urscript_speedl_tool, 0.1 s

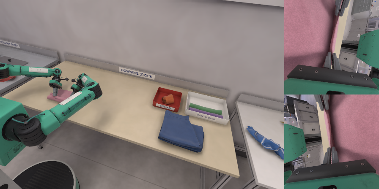R -548 857 972, -47 58 -67, 14 79 59, 4. L -692 858 1007, 12 58 -81, -15 -79 -59, 5. Base. Camera 901, 4 62 78, 100 -7 0

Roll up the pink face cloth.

speedl(in_tool([0.014, 0.028, -0.025, 0.00, 0.00, 0.00]), a=5) # right
rq_move(247) # right
speedl(in_tool([0.009, -0.026, -0.032, 0.00, 0.00, 0.00]), a=5) # left
rq_move(255) # left
set_base([0.000, 0.000, 0.00])
